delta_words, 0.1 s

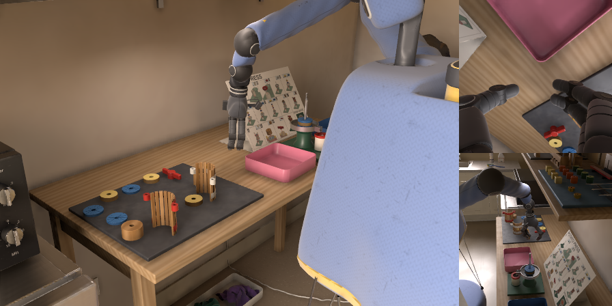R 13 539 1448, -9 99 9, 9 10 -99, 58, tips 0 -41 166, 15 40 167, -15 39 168. Base. Camera 645, 0 37 93, 100 0 0

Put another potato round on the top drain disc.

R left 53 down 14 near 3 tipaway 1 ccw 8 open 1t500500500i500500500m500500500 B500500500
